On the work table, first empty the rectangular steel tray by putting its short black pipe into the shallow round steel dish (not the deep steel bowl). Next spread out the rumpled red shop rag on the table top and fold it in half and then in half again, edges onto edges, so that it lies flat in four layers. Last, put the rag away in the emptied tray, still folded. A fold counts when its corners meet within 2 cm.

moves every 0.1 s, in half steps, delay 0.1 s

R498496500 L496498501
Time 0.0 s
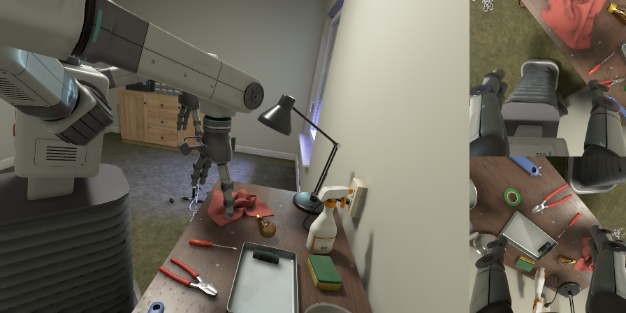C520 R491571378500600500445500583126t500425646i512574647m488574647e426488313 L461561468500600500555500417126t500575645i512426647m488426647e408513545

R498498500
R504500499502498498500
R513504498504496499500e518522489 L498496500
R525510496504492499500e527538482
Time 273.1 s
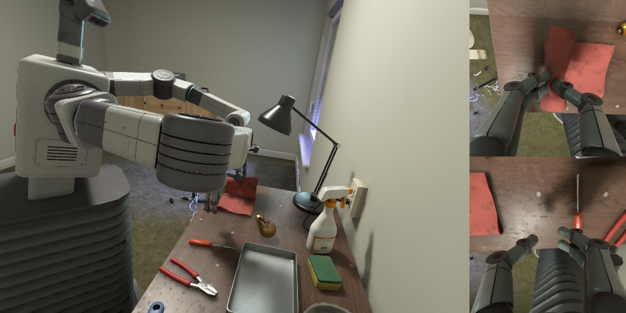C520 R490609427501600500479500402030t500476646i512523647m488523646e484530335 L514610495518598496479500402001t500515645i512497647m488496646e419528532

L493490483
L488502451
L485514436502500502500e516502466
Re503492505 L483524432501500504500e522510457
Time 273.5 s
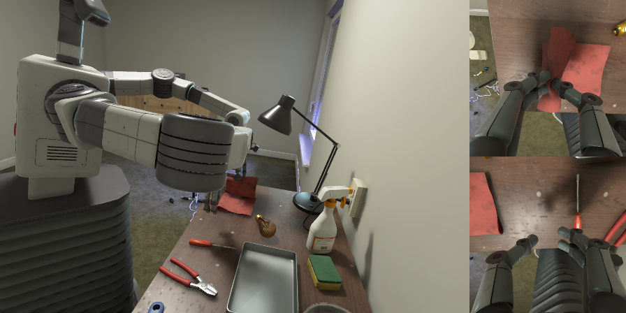C520 R490609426501600500479500402030t500476646i512523647m488523646e484530335 L513610489518598496479500402001t500515645i512497647m488496646e419527531

L485528436501500506500e520518455
L487532447501500506500
L489532458501500508500
L492532464501500508500
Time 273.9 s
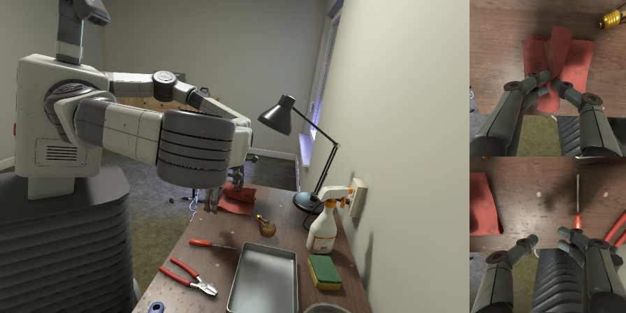C520 R490609427501600500479500402030t500476646i512523647m488523646e485528335 L510617475512599497479500402001t500515645i512497647m488496646e424530521

L493528468503500509500
L494520479503500507500
L494512487501500504500
hold
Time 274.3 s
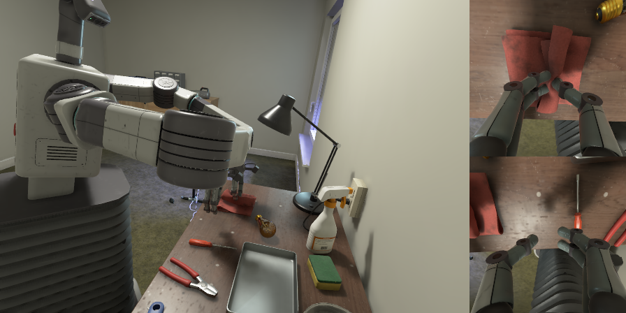C520 R490609426501600500479500402030t500476646i512523647m488523646e485528335 L509623470507600499479500402001t500515645i512497647m488496646e426535515

L496500499
hold
hold
L496496499
Lt500472484i500522487m500521488
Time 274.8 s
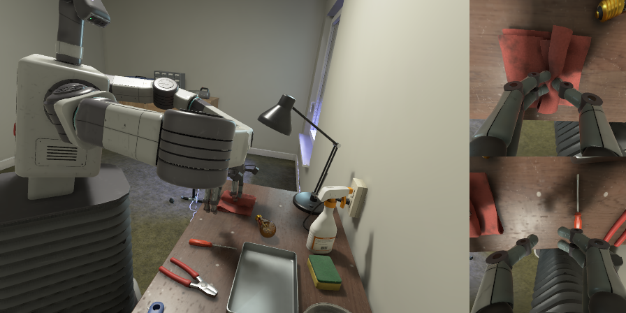C520 R490609427501600500479500402030t500476646i512523647m488523646e485528335 L509623470507600499479500402001t500515645i512497647m488496646e426535514

Lt500481490i500511492m500510493
Lt500502498i500488499m500488500
Lt500517500i500479500m500474501
Lt500520501i500472501m500474501
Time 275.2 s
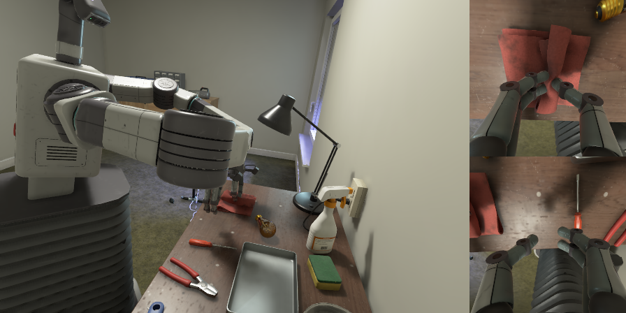C520 R490609426501600500479500402030t500476646i512523647m488523646e485528335 L509623470507600499479500402007t500515644i512492646m488490646e426535514

Lt500518501m500479500
Lt500507500i500488500m500491499
Lt500501500i500496500
hold
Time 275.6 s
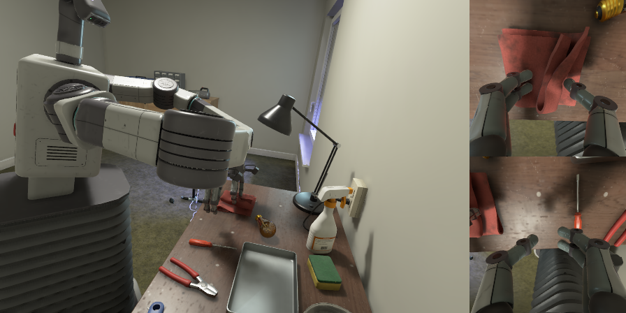C520 R490609426501600500479500402030t500476646i512523647m488523646e485528335 L509623470507600499479500402049t500534645i512468647m488467646e426535514

Lm500501501
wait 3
L496496497
L497498495
L495498491
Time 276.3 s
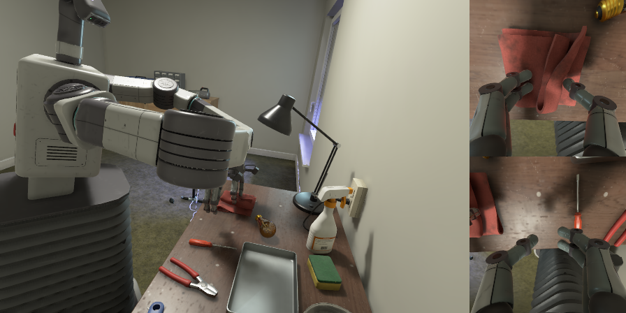C520 R490609427501600500479500402030t500476646i512523647m488523646e485528335 L509623470507600499479500402048t500533645i512467647m488468647e426535514

L494498487
L493498483
L493498481
L493498481
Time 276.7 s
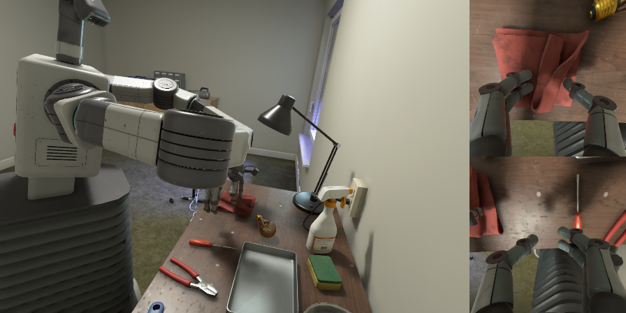C520 R490609427501600500479500402030t500476646i512523647m488523646e485528335 L509623467507600499479500402048t500533645i512467647m488468647e427535512

L493498481
L493498483
L491496482
L492490486
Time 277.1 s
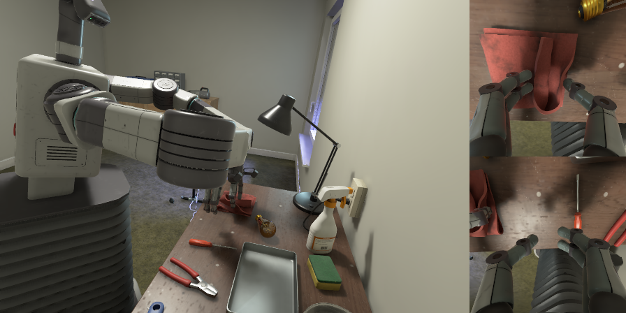C520 R490609426501600500479500402030t500476646i512523647m488523646e485528335 L508624463507600499479500402048t500533645i512467647m488468647e427535511

L493480495498500498500
L490466508499500496500
R498496502 L488458520499500494500
R501498504 L485454538499500494500
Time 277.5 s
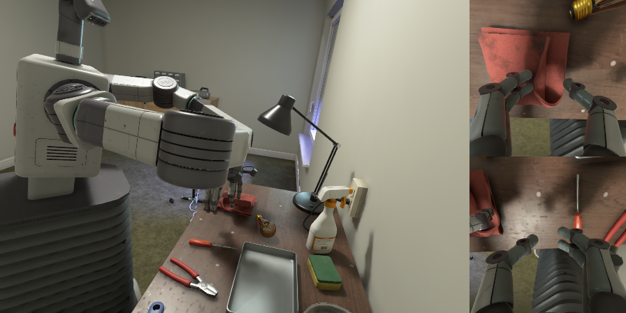C520 R490609426501600500479500402030t500476646i512523647m488523646e485528335 L507620462508600498479500402048t500533645i512467647m488468647e427533513

R504500511 L479458553499500496500
R507502517 L469464572
R510502522 L463468585e465466571
R514502525 L461470597500500502500
